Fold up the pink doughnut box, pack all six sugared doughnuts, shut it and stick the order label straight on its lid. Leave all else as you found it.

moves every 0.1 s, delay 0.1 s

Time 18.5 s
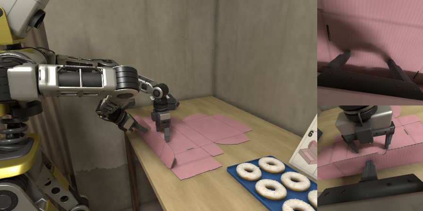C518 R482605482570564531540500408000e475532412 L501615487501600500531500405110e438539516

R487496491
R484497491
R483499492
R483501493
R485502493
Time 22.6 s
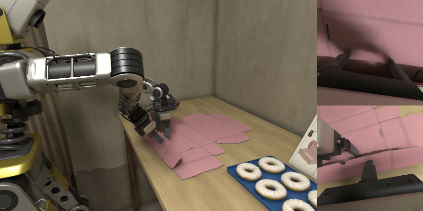C518 R501607459551583523540500408000e481518389 L501615487501600500532500405110e438538515

R511505505 L499504500
R507506504
R504507502
hold
hold
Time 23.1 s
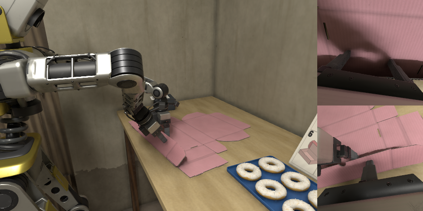C518 R503607460552583523540500408000e481519390 L501615487500600500532500405110e438539515

R497504498
R490501495
R482496491
R477492488
R475490488
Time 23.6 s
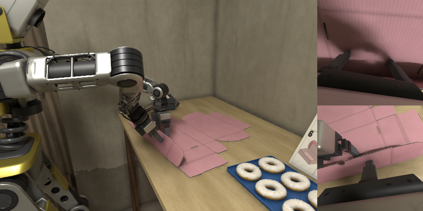C518 R497605457552583523540500408000e481517387 L501615487500600500532500405110e438538515

R476490488
R475493489
R475496489
R481499491
R489501494
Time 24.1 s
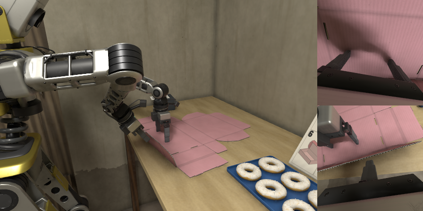C518 R484601452552583523540500408000e481516385 L501615487500600500532500405110e438538515

R495502497
hold
hold
hold
R509504489498499503500
R518508477497498506500e500497469
